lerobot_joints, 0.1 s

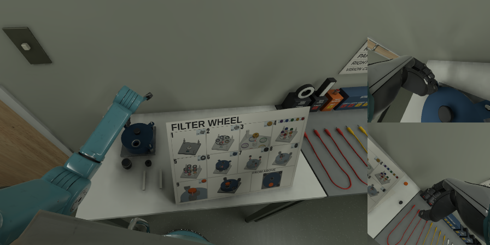R joints 40 57 5 99 71 -98 -11, 467 -438 343, 0 0 -100, 92 39 0, 34, tips 15 22 125, 24 72 125, 6 71 125. L joints 26 16 -17 91 -16 -102 77, 497 335 70, 0 0 -100, -35 -94 0, 19, tips 16 -29 125, 24 -63 126, 7 -63 127. Torso joints 370. Base. Head 10 52. Camera 121 13 619, 60 11 -79, 18 -98 0
{"right_j1.pos": 39.8, "right_j2.pos": 56.7, "right_j3.pos": 5.2, "right_j4.pos": 99.4, "right_j5.pos": 71.2, "right_j6.pos": -98.2, "right_j7.pos": -11.1, "right_grip.pos": 36, "right_thumb_x.pos": 15.2, "right_thumb_y.pos": 22.0, "right_thumb_z.pos": 124.6, "right_index_x.pos": 24.2, "right_index_y.pos": 71.7, "right_index_z.pos": 125.5, "right_middle_x.pos": 6.1, "right_middle_y.pos": 71.2, "right_middle_z.pos": 125.2, "left_j1.pos": 26.3, "left_j2.pos": 16.0, "left_j3.pos": -17.2, "left_j4.pos": 91.1, "left_j5.pos": -16.3, "left_j6.pos": -102.0, "left_j7.pos": 77.1, "left_grip.pos": 20, "left_thumb_x.pos": 15.6, "left_thumb_y.pos": -29.3, "left_thumb_z.pos": 125.3, "left_index_x.pos": 24.4, "left_index_y.pos": -62.9, "left_index_z.pos": 126.4, "left_middle_x.pos": 6.6, "left_middle_y.pos": -63.4, "left_middle_z.pos": 126.5, "t1.pos": 370.2, "forward.pos": 0.0, "left.pos": 0.0, "turn_left.pos": 0.0, "pan.pos": 10.3, "tilt.pos": 52.1}

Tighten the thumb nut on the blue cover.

{"right_j1.pos": 39.7, "right_j2.pos": 56.6, "right_j3.pos": 5.2, "right_j4.pos": 99.5, "right_j5.pos": 71.2, "right_j6.pos": -98.1, "right_j7.pos": -11.1, "right_grip.pos": 36, "right_thumb_x.pos": 15.4, "right_thumb_y.pos": 22.1, "right_thumb_z.pos": 124.3, "right_index_x.pos": 23.8, "right_index_y.pos": 71.6, "right_index_z.pos": 125.2, "right_middle_x.pos": 6.2, "right_middle_y.pos": 71.0, "right_middle_z.pos": 125.2, "left_j1.pos": 20.6, "left_j2.pos": 24.8, "left_j3.pos": -17.9, "left_j4.pos": 99.3, "left_j5.pos": -4.0, "left_j6.pos": -89.4, "left_j7.pos": 61.8, "left_grip.pos": 4, "left_thumb_x.pos": 15.6, "left_thumb_y.pos": -36.3, "left_thumb_z.pos": 122.3, "left_index_x.pos": 23.4, "left_index_y.pos": -57.9, "left_index_z.pos": 124.4, "left_middle_x.pos": 6.6, "left_middle_y.pos": -60.4, "left_middle_z.pos": 123.5, "t1.pos": 371.1, "forward.pos": 0.0, "left.pos": 0.0, "turn_left.pos": 0.0, "pan.pos": 10.3, "tilt.pos": 52.1}
